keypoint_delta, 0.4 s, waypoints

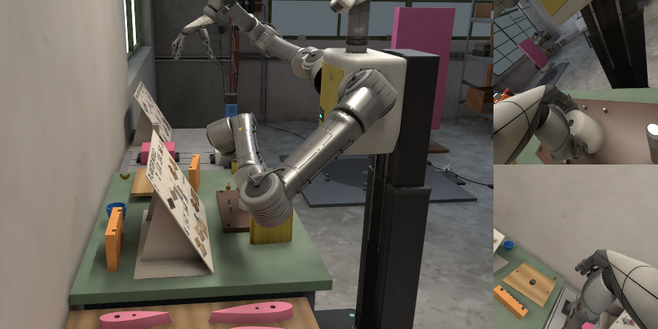R -182 203 1816, 0 100 0, -99 0 -13, 104, tips 9 -10 133, 25 112 135, 7 113 135, -11 113 131. L 15 576 1493, 2 100 0, -61 1 -79, 51, tips 13 -16 134, 26 -84 135, 7 -84 135, -11 -47 60. Base. Camera 1448, 0 31 95, 100 -1 0

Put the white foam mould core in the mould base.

R500500500 L500501500497500497502500504t500501500i500499500m500499500r500500500 B500500500
